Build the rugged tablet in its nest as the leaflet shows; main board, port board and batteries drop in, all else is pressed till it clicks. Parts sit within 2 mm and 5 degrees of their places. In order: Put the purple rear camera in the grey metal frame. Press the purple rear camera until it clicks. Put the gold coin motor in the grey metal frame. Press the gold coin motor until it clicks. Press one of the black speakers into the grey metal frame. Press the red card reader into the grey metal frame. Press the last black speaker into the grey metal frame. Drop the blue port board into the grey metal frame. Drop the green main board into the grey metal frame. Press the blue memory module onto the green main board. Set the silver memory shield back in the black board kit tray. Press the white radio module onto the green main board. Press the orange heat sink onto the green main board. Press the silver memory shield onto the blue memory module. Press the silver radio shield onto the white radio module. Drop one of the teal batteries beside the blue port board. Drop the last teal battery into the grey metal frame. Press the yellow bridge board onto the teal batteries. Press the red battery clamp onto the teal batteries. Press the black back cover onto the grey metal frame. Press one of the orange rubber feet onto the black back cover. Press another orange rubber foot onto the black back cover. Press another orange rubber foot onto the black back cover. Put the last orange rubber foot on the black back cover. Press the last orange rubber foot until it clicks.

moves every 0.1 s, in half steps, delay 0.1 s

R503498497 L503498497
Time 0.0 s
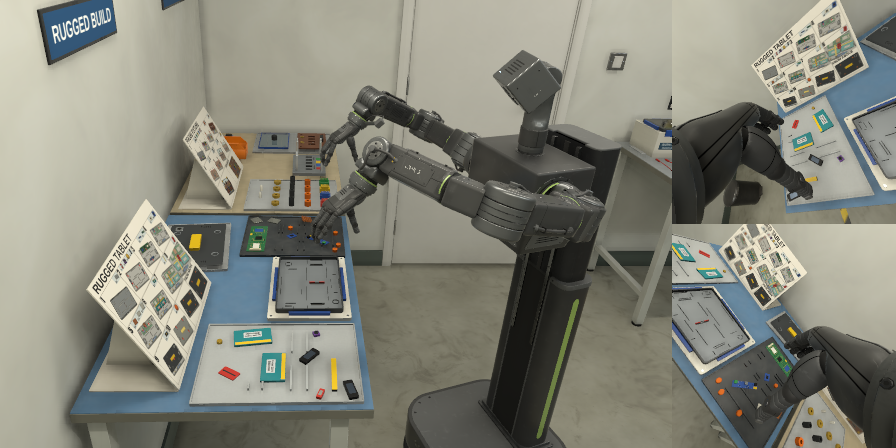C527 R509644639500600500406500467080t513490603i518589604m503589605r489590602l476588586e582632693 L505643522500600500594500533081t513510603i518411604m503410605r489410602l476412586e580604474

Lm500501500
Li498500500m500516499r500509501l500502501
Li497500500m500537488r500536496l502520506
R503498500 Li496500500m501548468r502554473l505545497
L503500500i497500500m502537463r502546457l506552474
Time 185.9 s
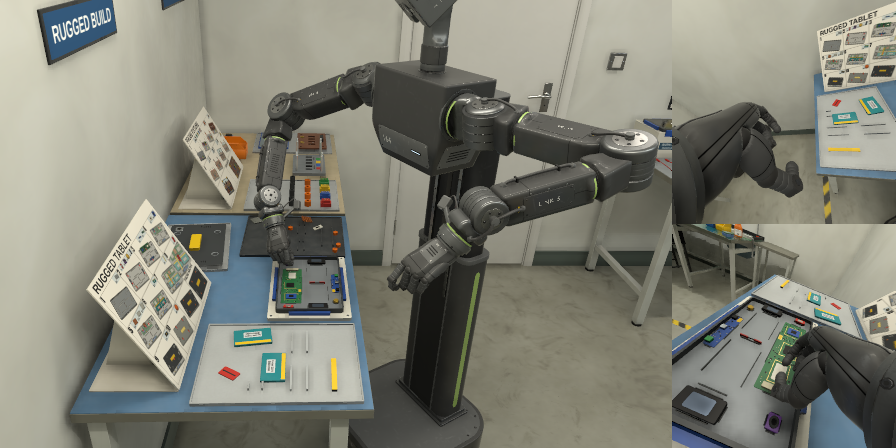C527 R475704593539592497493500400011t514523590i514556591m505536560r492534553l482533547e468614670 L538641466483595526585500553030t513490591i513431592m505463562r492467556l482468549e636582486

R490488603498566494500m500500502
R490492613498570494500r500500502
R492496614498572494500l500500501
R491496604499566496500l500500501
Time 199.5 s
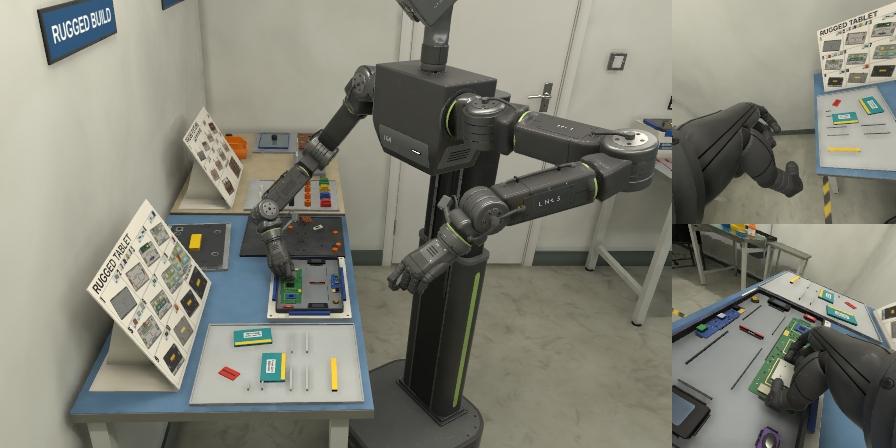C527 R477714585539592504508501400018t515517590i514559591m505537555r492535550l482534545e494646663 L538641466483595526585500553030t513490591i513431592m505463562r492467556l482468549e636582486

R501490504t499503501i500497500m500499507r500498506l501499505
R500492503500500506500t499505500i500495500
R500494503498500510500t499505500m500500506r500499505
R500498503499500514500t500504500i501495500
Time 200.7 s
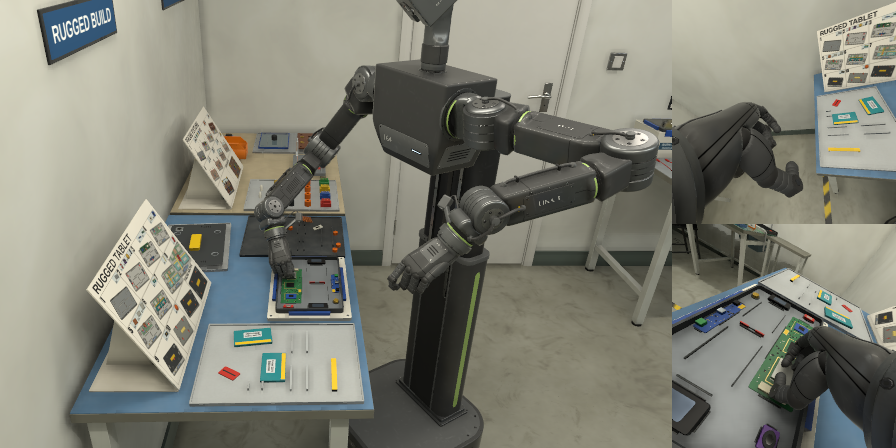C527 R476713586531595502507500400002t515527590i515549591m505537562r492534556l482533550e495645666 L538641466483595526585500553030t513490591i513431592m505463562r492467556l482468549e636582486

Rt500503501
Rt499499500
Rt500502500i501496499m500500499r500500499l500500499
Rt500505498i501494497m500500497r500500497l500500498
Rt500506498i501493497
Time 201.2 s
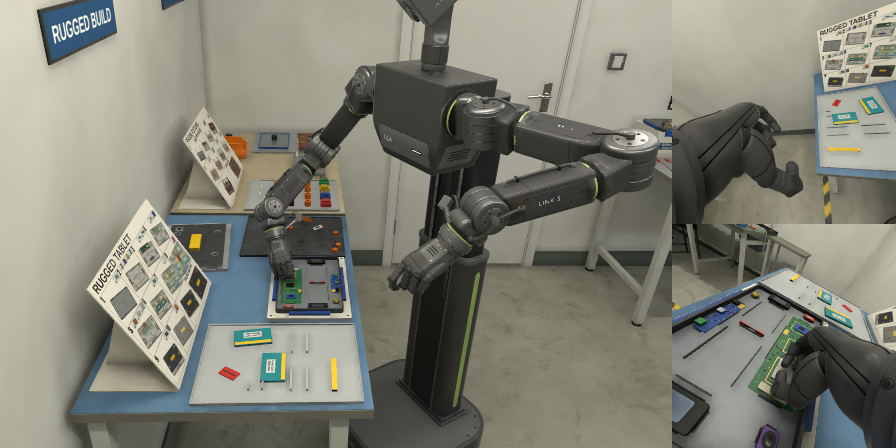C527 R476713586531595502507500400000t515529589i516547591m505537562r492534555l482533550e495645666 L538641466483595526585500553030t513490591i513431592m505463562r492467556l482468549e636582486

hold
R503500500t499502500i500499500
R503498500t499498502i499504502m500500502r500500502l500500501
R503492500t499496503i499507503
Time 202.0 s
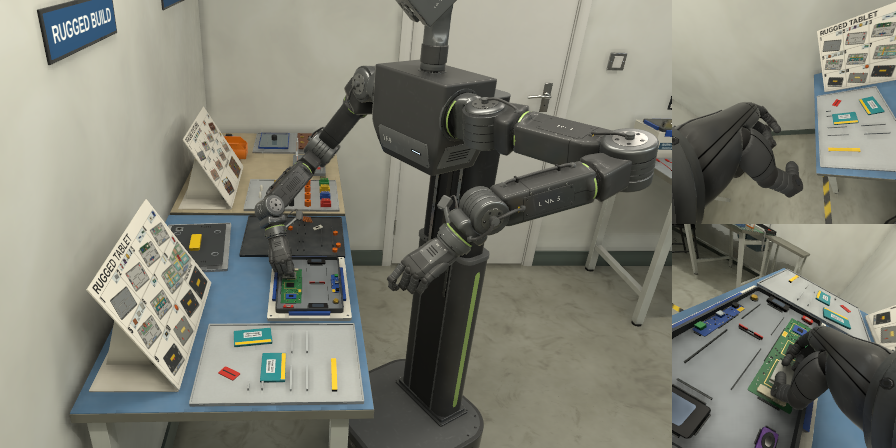C527 R476711586531595502504501400010t514523591i514556592m505536562r492534555l482533549e495644668 L538641466483595526585500553030t513490591i513431592m505463562r492467556l482468549e636582486

R506464508499540498500t500496499
R506470510499554498500i500501500
R508478509499564498500
R509486511497570497500
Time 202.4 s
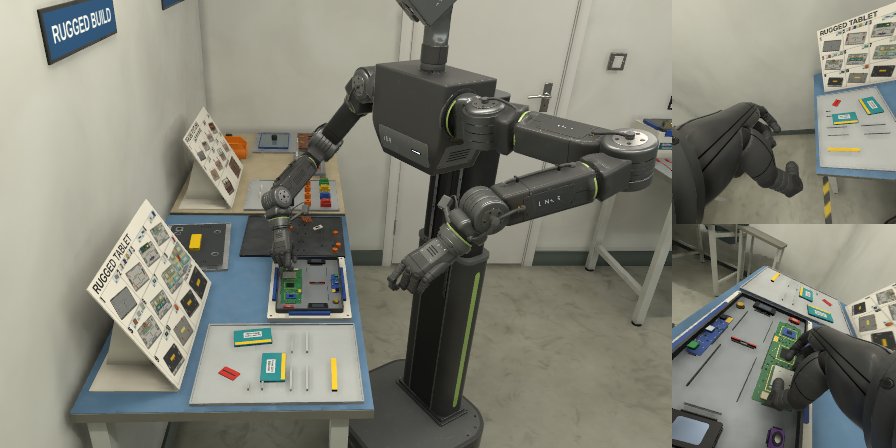C527 R477706587531595494480501402016t514519590i514560591m505536562r492534555l482533550e499642675 L538641466483595526585500553030t513490591i513431592m505463562r492467556l482468549e636582486

R511490509497572497500
R512494511497572497500
R512498511497572497500
R510500512497572497500
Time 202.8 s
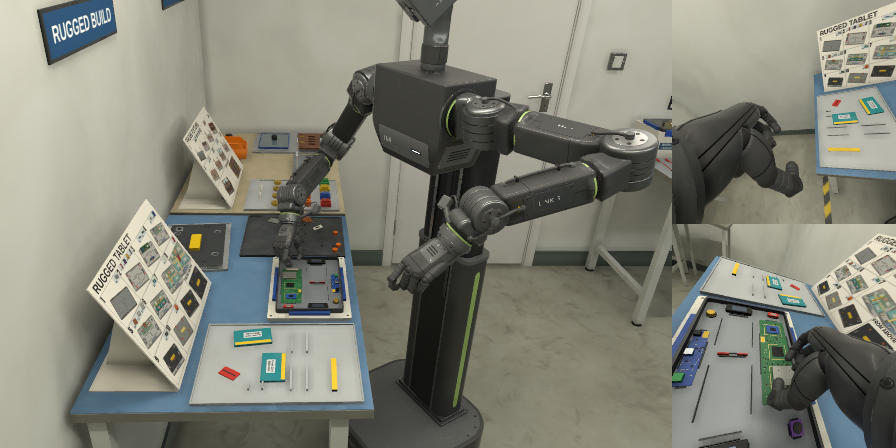C527 R478705588528594482445500416016t514519590i514560591m505536562r492534555l482533550e511644679 L538641466483595526585500553030t513490591i513431592m505463562r492467556l482468549e636582486

R510500512497574500500
R510500512497574500500
R510502512499574498500
R510502512499574498500
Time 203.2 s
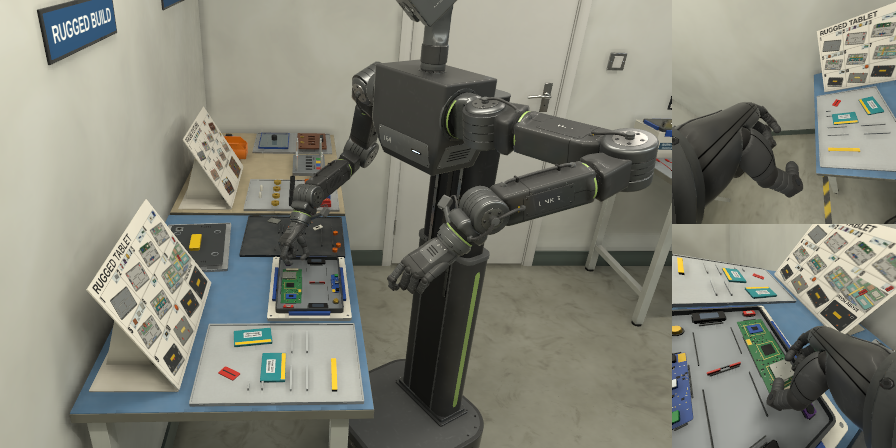C527 R480704589520593470418500443016t514519590i514560591m505536562r492534555l482533550e533650675 L538641466483595526585500553030t513490591i513431592m505463562r492467556l482468549e636582486

R512502514499574498500e648520415
R512502514500570500500e623510422
R510502512500562500500e595502436
R509502508500550500500e568500450
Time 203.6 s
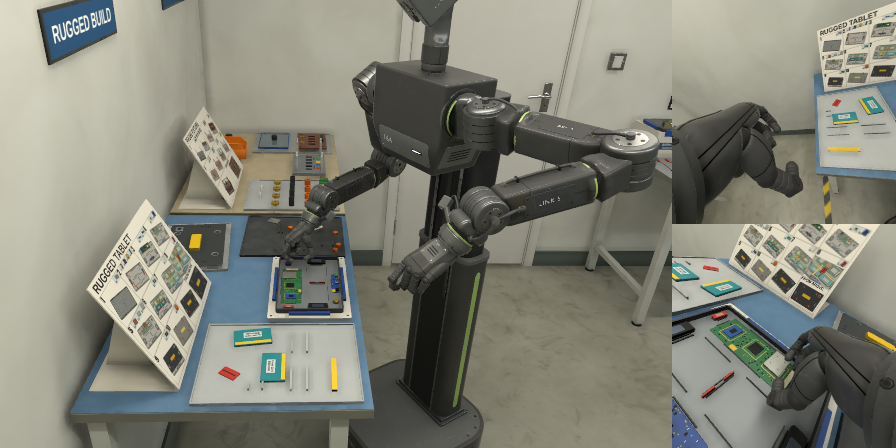C527 R481704590509593464403500476016t514519590i514560591m505536562r492534555l482533550e552652664 L538641466483595526585500553030t513490591i513431592m505463562r492467556l482468549e636582486

R505502506500538500500e547498460
R504500505500526500500e529498476
R503500503500516500500e514498488
R501500502e501500502
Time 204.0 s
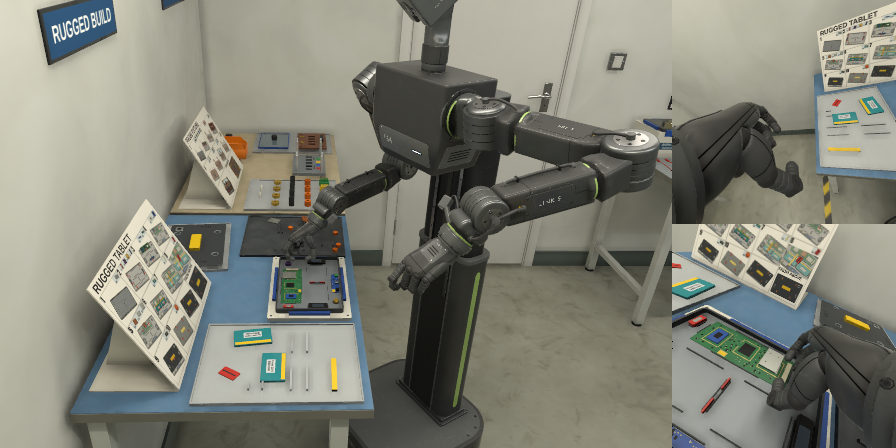C527 R481705591503593463400500494016t514519590i514560591m505536562r492534555l482533550e558652660 L538641466483595526585500553030t513490591i513431592m505463562r492467556l482468549e636582486

Re492500509
hold
hold
hold
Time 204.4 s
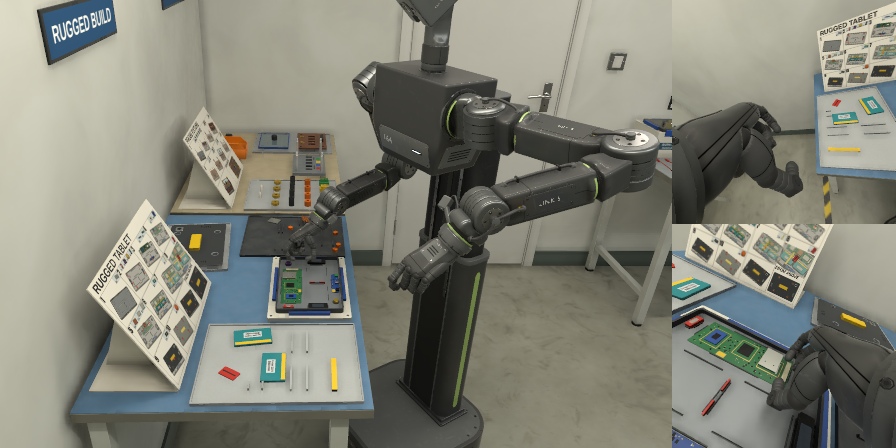C527 R481705591502593463400500495016t514519590i514560591m505536562r492534555l482533550e557652661 L538641466483595526585500553030t513490591i513431592m505463562r492467556l482468549e636582486

hold
R498490501e493500511
R498478501498496501500e482498523
R494470500498486501500e461496541
R490468498497474500500
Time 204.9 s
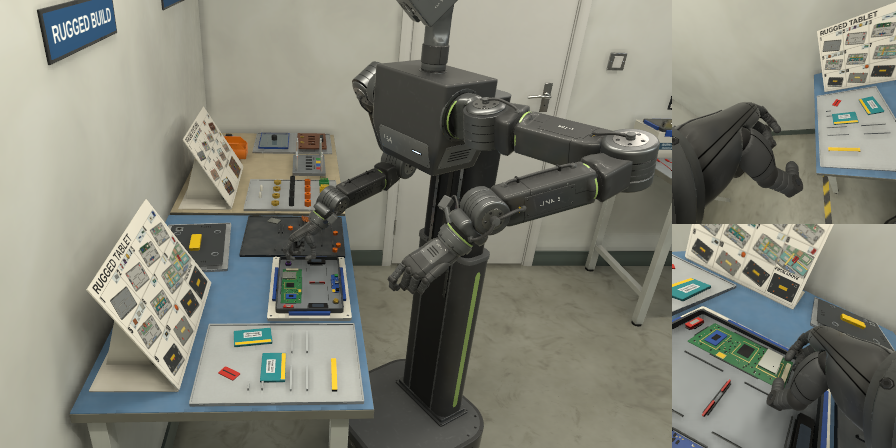C527 R481703591502593463400500494016t514519590i514560591m505536562r492534555l482533550e555652663 L538641466483595526585500553030t513490591i513431592m505463562r492467556l482468549e636582486

R485470494497458500500
R482474491496444501500
R481480490494434500500
R479488491494430500500
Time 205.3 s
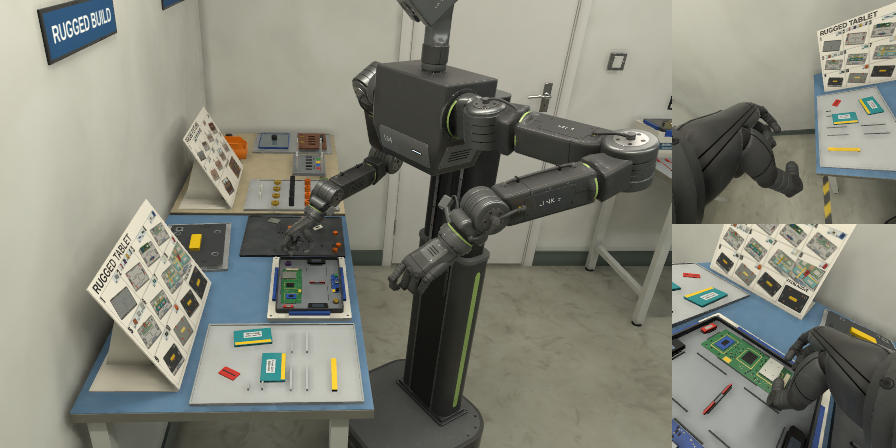C527 R480698589510592463404499473016t514519590i514560591m505536562r492534555l482533550e539650674 L538641466483595526585500553030t513490591i513431592m505463562r492467556l482468549e636582486

R478494492496428498500
R478496492496430498500
R476498494495430497500
R476498494495430497500
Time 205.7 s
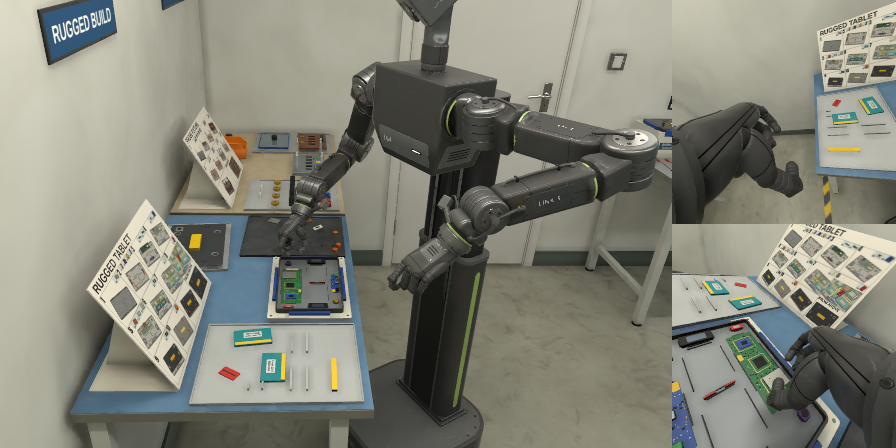C527 R477697587523592467420498439016t514519590i514560591m505536562r492534555l482533550e513642683 L538641466483595526585500553030t513490591i513431592m505463562r492467556l482468549e636582486

R475498495496430495500
R473498496497430497500
R471500496497432497500e398460466
R474500493497432497500
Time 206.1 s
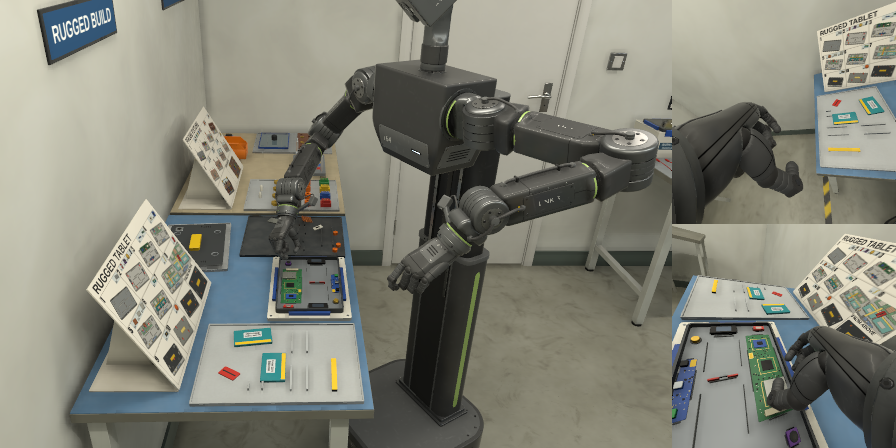C527 R474698586536591477448499415016t514519590i514560591m505536562r492534555l482533550e491632681 L538641466483595526585500553030t513490591i513431592m505463562r492467556l482468549e636582486

R475502489496430495500
R480506486493430495500
R483510486493434495500
R486516486495440497500
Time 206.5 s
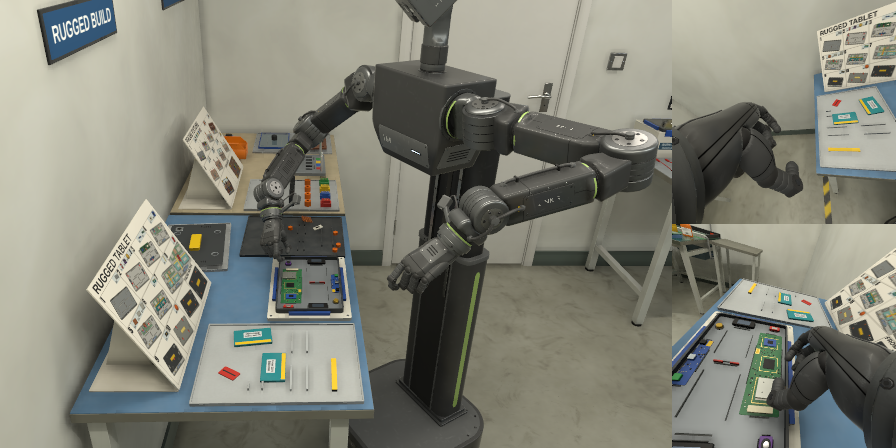C527 R471699585543590490481498402016t514519590i514560591m505536562r492534555l482533550e484634672 L538641466483595526585500553030t513490591i513431592m505463562r492467556l482468549e636582486

R488524489497454497500
R492530494499466498500
R495526497
R497520500
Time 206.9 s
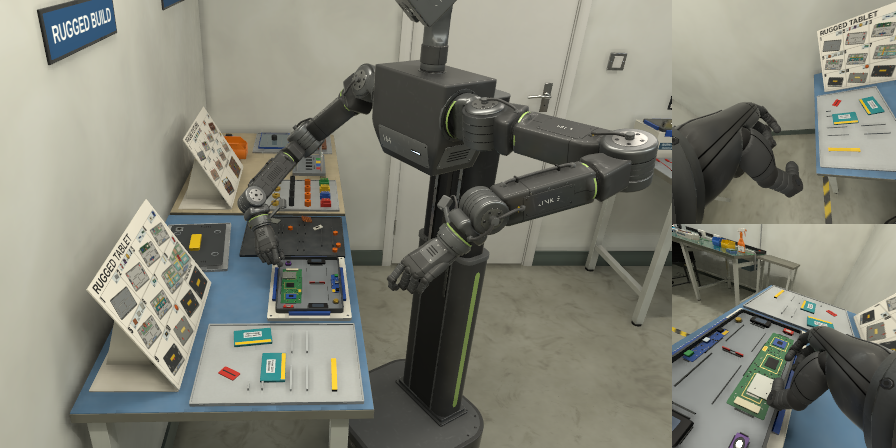C527 R469703583546589500506496400016t514519590i514560591m505536562r492534555l482533550e482638663 L538641466483595526585500553030t513490591i513431592m505463562r492467556l482468549e636582486

hold
hold
R501502502
hold
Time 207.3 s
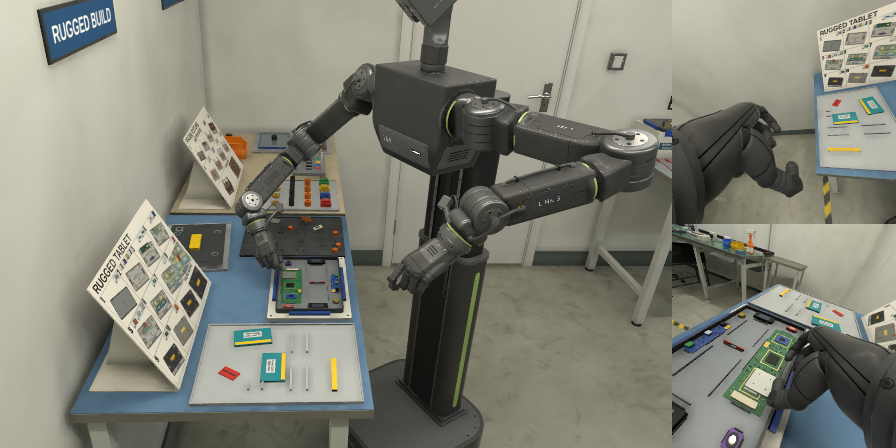C527 R469705583546589501508496400016t514519590i514560591m505536562r492534555l482533550e482638662 L538641466483595526585500553030t513490591i513431592m505463562r492467556l482468549e636582486

hold
R510504505501502504500t499494500i499505500
R518512509502504509500
R530522514504506515500
R537528516506506516500
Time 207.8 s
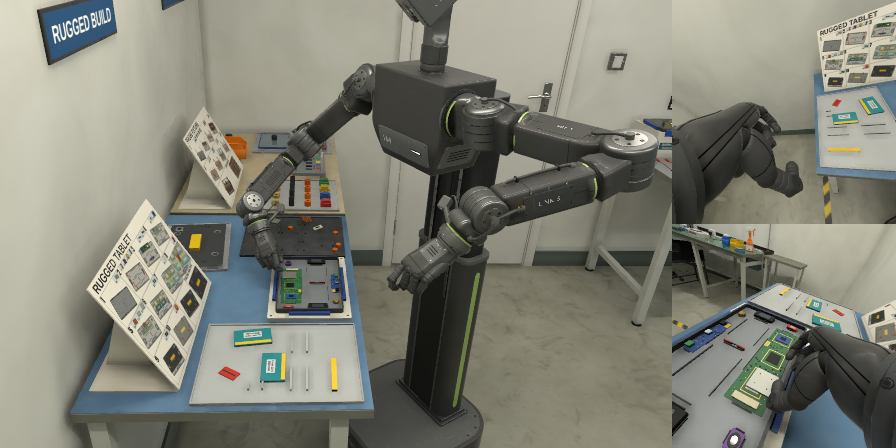C527 R470706584544590501507498400023t513515590i513564592m505536562r492534555l482533550e483638664 L538641466483595526585500553030t513490591i513431592m505463562r492467556l482468549e636582486

R533534511504506515500
R523534509
R511530504
R505524503
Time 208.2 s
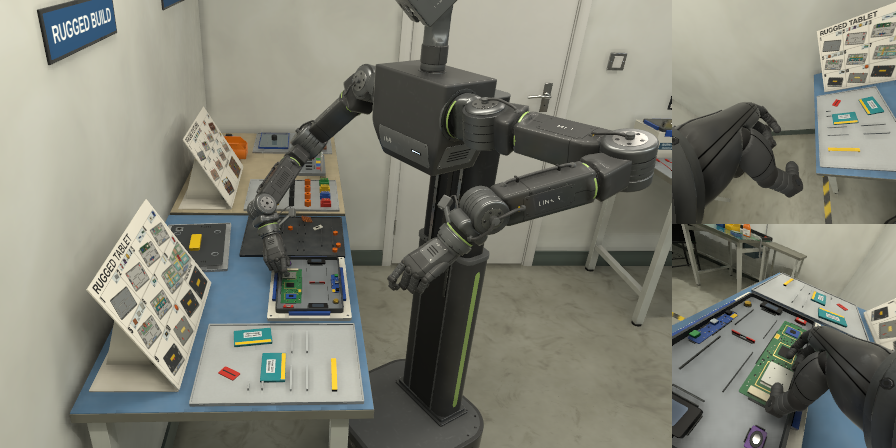C527 R474711585538593502505500400024t513514590i513565591m505536562r492534555l482533550e486639666 L538641466483595526585500553030t513490591i513431592m505463562r492467556l482468549e636582486

hold
R501508502
hold
hold
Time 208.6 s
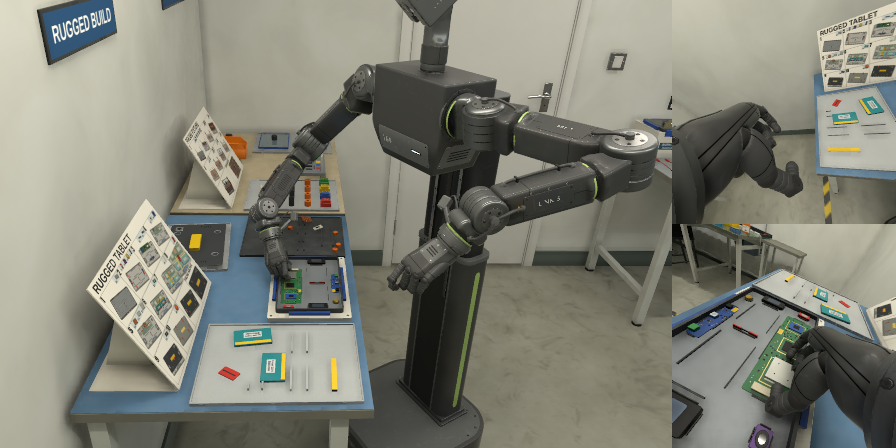C527 R474713585537593502504500400024t514514590i513565591m505536562r492534555l482533550e486640665 L538641466483595526585500553030t513490591i513431592m505463562r492467556l482468549e636582486

hold
R503506500
R503508500t499502500i500497500
Rt500504500i501495500
R504508502
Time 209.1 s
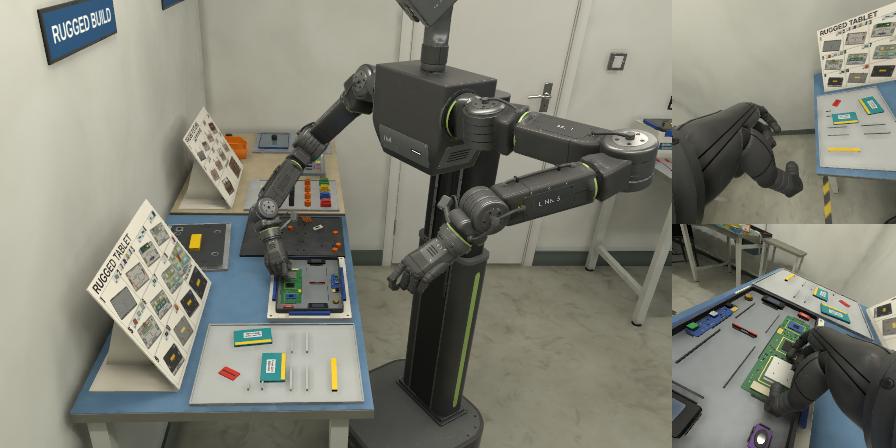C527 R474713585537593502504501400023t515514590i514563592m505536562r492534555l482533550e486640665 L538641466483595526585500553030t513490591i513431592m505463562r492467556l482468549e636582486

Ri501495500
Rt499504501i500495500
Ri500495500
Rt498504501i500495500
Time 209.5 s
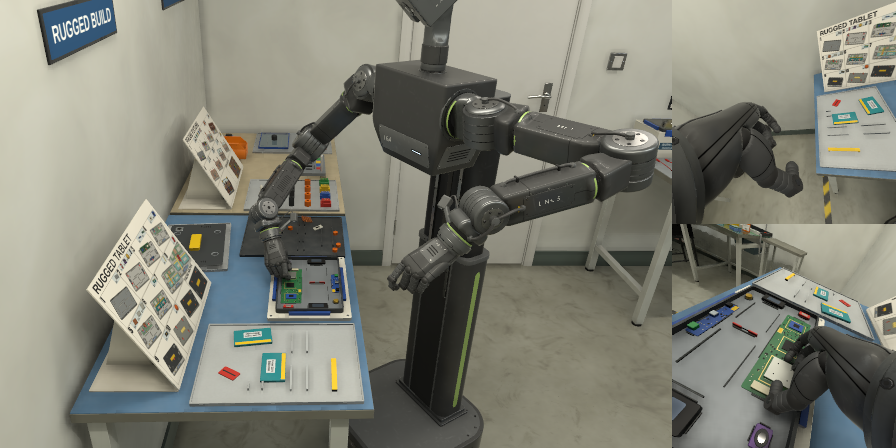C527 R474714585537593502504501400017t515517590i514557592m505536562r492534555l482533550e486640665 L538641466483595526585500553030t513490591i513431592m505463562r492467556l482468549e636582486

Rt498500501i500499500
Rt499503500i501497499m500500499r500500499l500500499
Rt499504499i501496498m500500497r500500497l500500498
Rt499505499i501495498
R503504503m500500497l501500498
Rm500500497r500500498l501501498
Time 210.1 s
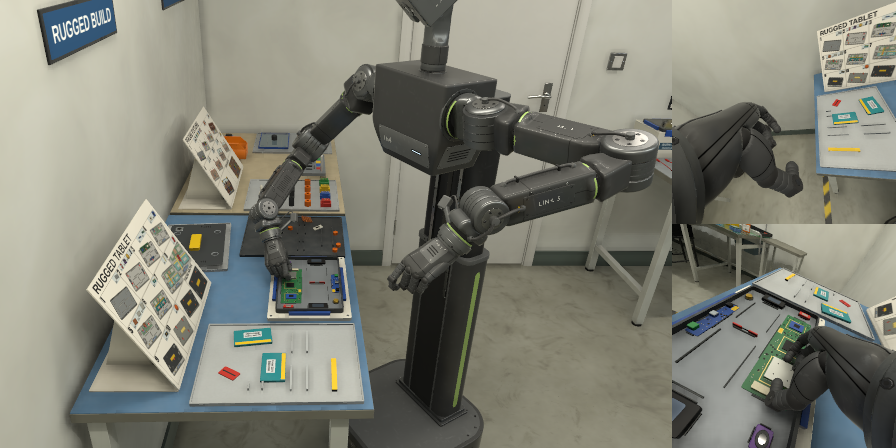C527 R474714585537593502504501400016t516518591i515558592m505536559r492534552l482533548e486640665 L538641466483595526585500553030t513490591i513431592m505463562r492467556l482468549e636582486

hold
hold
Rt498503499m500500497r500500498l500500498
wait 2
R501502502
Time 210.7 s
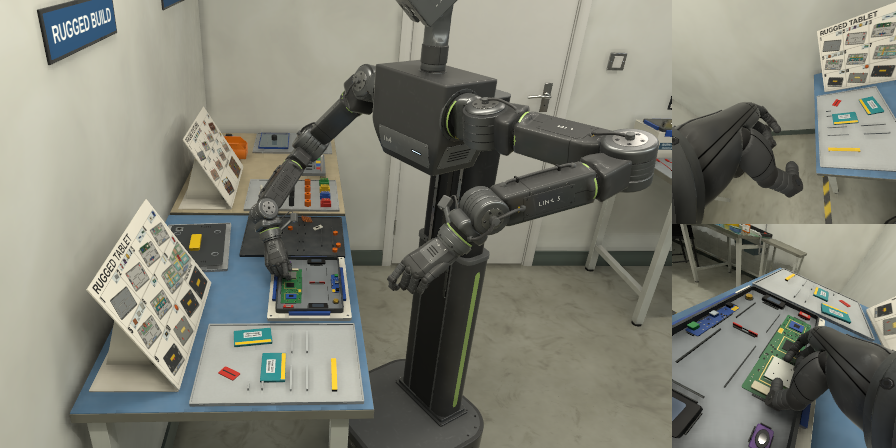C527 R474713585537593502504501400016t515518591i514558592m505537555r492534549l482534545e486640665 L538641466483595526585500553030t513490591i513431592m505463562r492467556l482468549e636582486

R501500502m500501499r500501499l500501499
R501494502
R501488502
R500476506
R496464511t500502498i501495498m500500501r499501500
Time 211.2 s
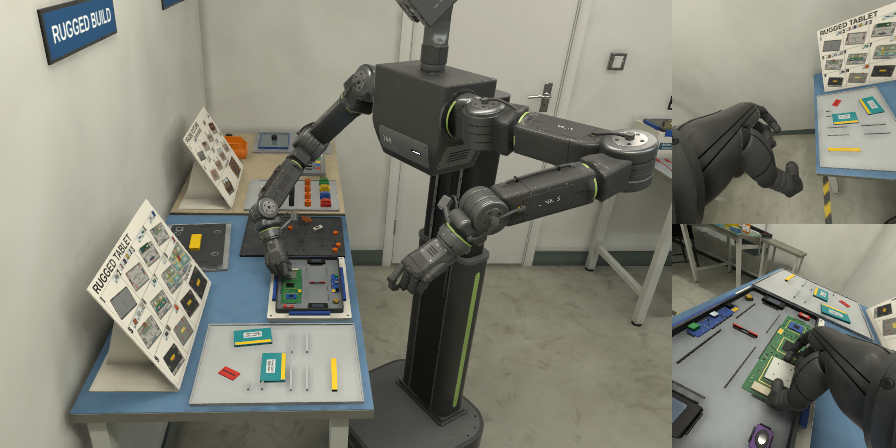C527 R474712585537593502504501400017t514518591i514558592m505537554r492534549l482535544e486639666 L538641466483595526585500553030t513490591i513431592m505463562r492467556l482468549e636582486

R488458526t500501499i500495499m500500502r499501501l500499501
R479458546
R465468577m500499502r500500502l500499502
R455482601i501495498
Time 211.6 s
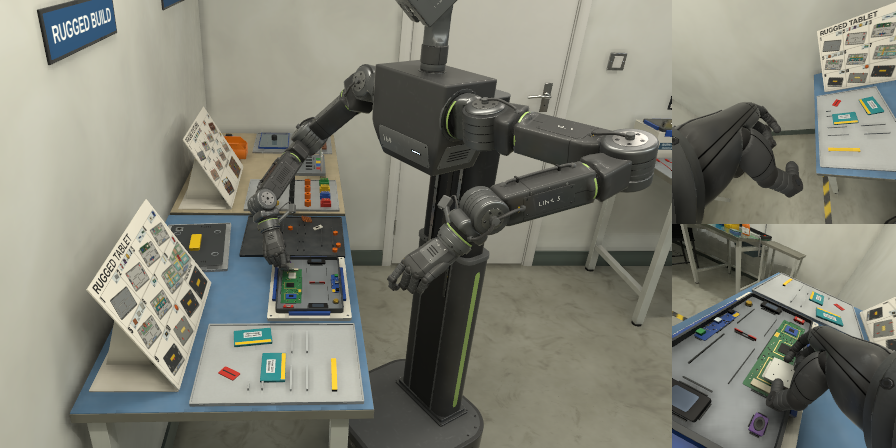C527 R472706591537593502504500400017t514518591i514558593m505537556r491535550l482534545e485635671 L538641466483595526585500553030t513490591i513431592m505463562r492467556l482468549e636582486

R446492616
R443498621t500502499
R443498624e500462537
R441498623e497464531
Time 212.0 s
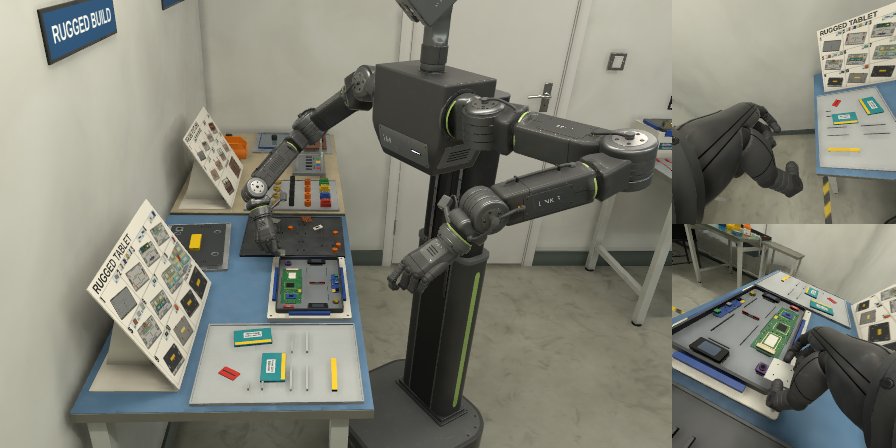C527 R463705609537593502504500400016t515518591i514557592m505536557r491535551l482534546e486629679 L538641466483595526585500553030t513490591i513431592m505463562r492467556l482468549e636582486

R441500623
R443504619
R450518602
R460534583
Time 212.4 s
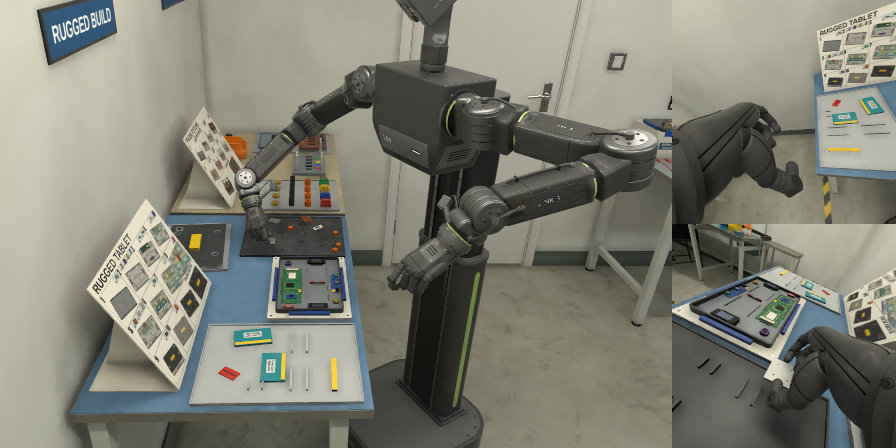C527 R454706627537593501504500400016t515518591i514557592m505536557r491535551l482534546e485625682 L538641466483595526585500553030t513490591i513431592m505463562r492467556l482468549e636582486

R474544553t500503498
R487544532i501495498r500500499
R496534514m500501499l501500499
R500522506t499503498i501494498m500501498r500500498
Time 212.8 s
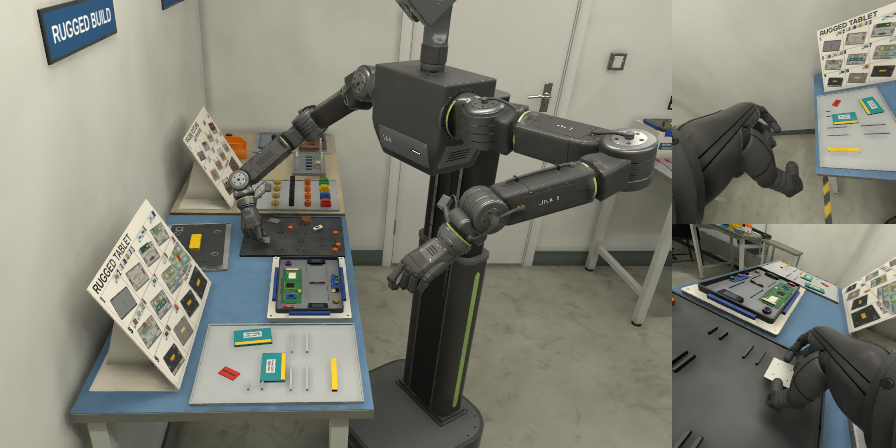C527 R450712633538593501504500400016t515518591i514558592m505537556r491535550l482534546e485629678 L538641466483595526585500553030t513490591i513431592m505463562r492467556l482468549e636582486

R501512504i500495498l500501499
Rt499501499i500496499m500500499
Rm500500501r500500501
Rl501499501
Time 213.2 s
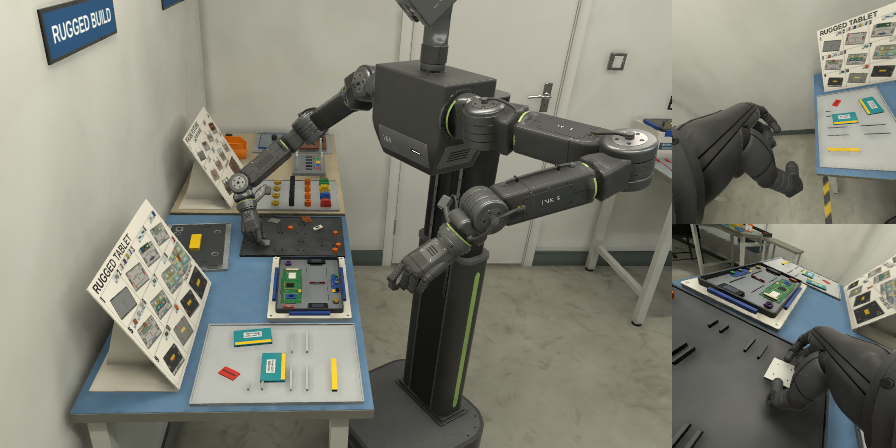C527 R450714634537593502504500400017t515518591i514558593m505537555r492535549l482535545e485630677 L538641466483595526585500553030t513490591i513431592m505463562r492467556l482468549e636582486

Rm500500502
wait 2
R501502502
R501504502
R501508502
R501508502
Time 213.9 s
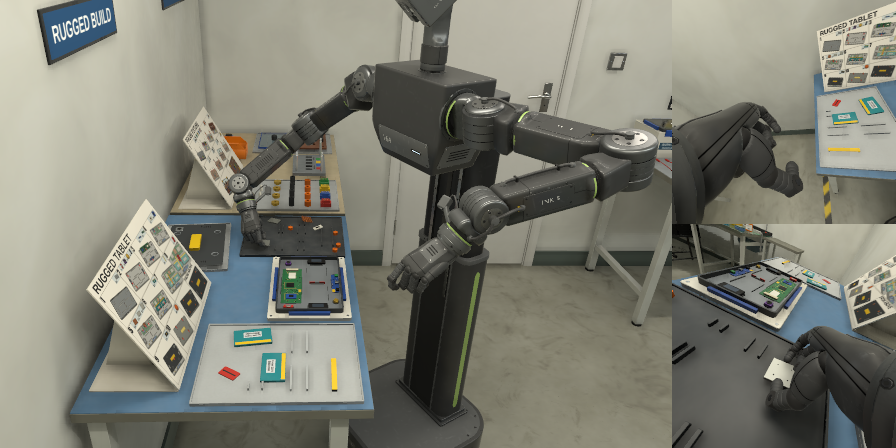C527 R450714634537593502504500400017t515518591i514558593m505537557r492535550l482534546e485631677 L538641466483595526585500553030t513490591i513431592m505463562r492467556l482468549e636582486

hold
R500504500
hold
hold
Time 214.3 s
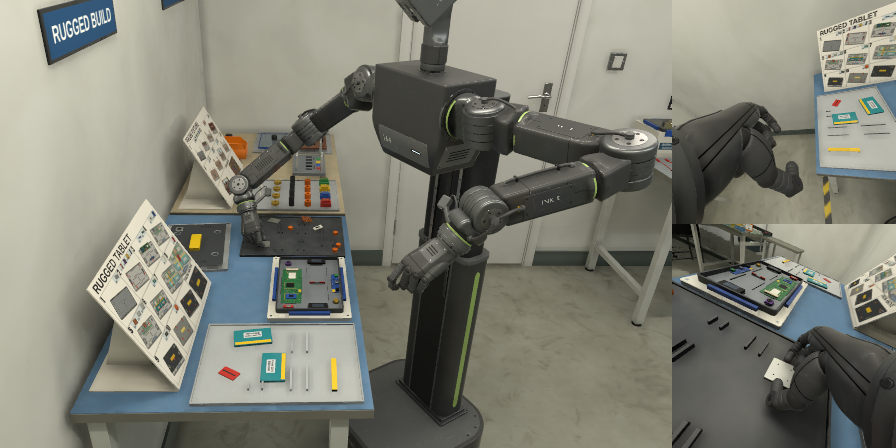C527 R450715634538593502504500400017t515518591i514558593m505537557r492535550l482534546e485631676 L538641466483595526585500553030t513490591i513431592m505463562r492467556l482468549e636582486

hold
R501500502
R501502502
Rt500501500i500499500
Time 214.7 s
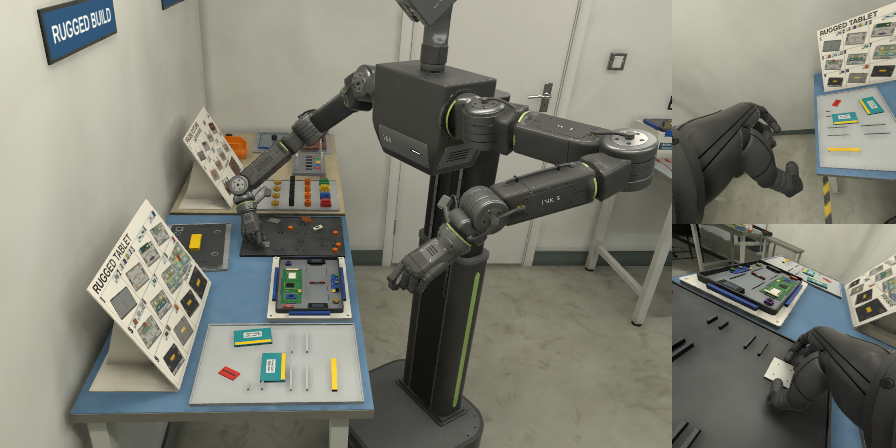C527 R450716634537593502504500400017t515518591i514558593m505537557r492535550l482534546e485631676 L538641466483595526585500553030t513490591i513431592m505463562r492467556l482468549e636582486

Rt500499500i500501500
Rt500498500i500502500
Rt500497500i500503500
Rt500497500i500503500
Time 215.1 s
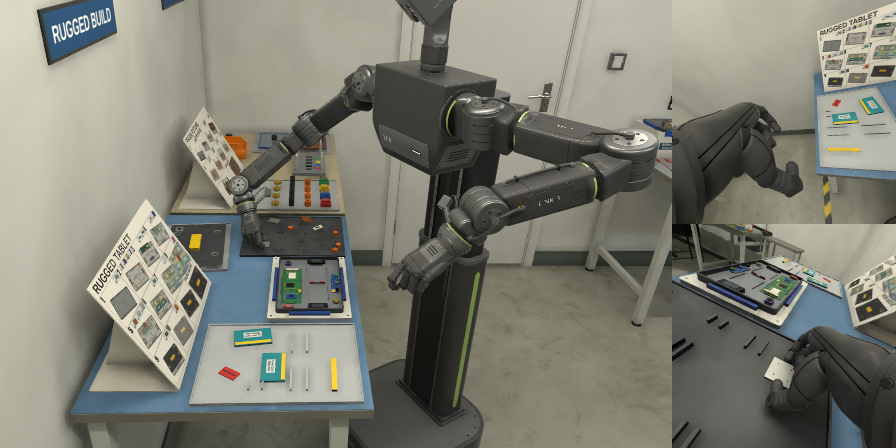C527 R450716634537593502504500400019t515516591i514559593m505537557r492535550l482534546e485631676 L538641466483595526585500553030t513490591i513431592m505463562r492467556l482468549e636582486

Rt499497500i499505500m500500502r500500502l500500501
Rt499499499i499504499m500499504l500499503
Rr500500503
Rm500500503l500500503
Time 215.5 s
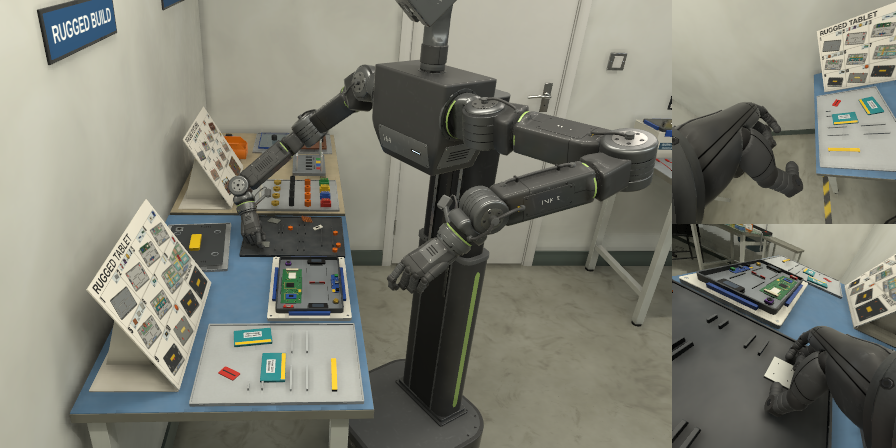C527 R450716634537593502504500400023t514514590i513564592m505536560r492535553l482533548e485631676 L538641466483595526585500553030t513490591i513431592m505463562r492467556l482468549e636582486

Rm500500502r500500502l500500502
R501498502
R501496502
R501492502r500499501
R501486502
R503476500
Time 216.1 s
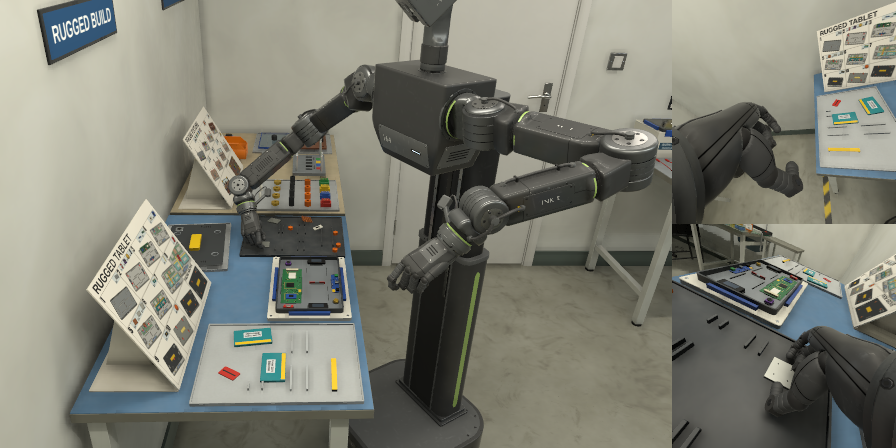C527 R450715634537593502504500400023t514514590i513564592m505536562r492534555l482533550e485631676 L538641466483595526585500553030t513490591i513431592m505463562r492467556l482468549e636582486

R503464500
R503448500
R502434499
R502428499
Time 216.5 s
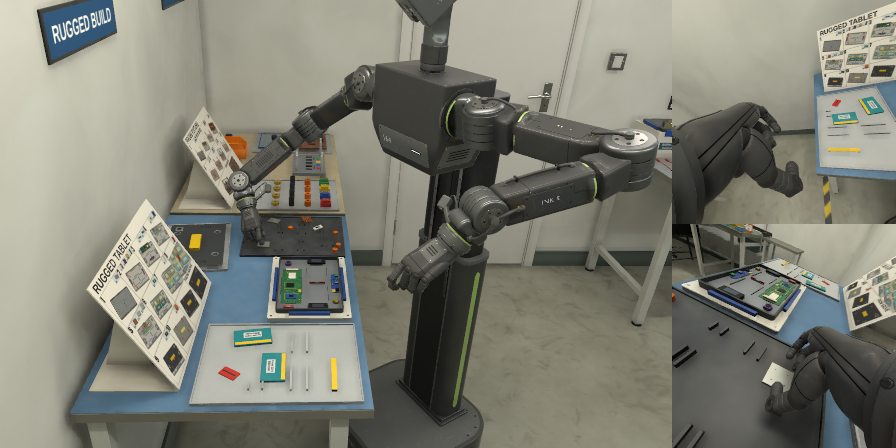C527 R450710634537593502504500400023t514514590i513564592m505536562r492534555l482533550e485627681 L538641466483595526585500553030t513490591i513431592m505463562r492467556l482468549e636582486

R503434500
R503448500
R501462502
R501476502
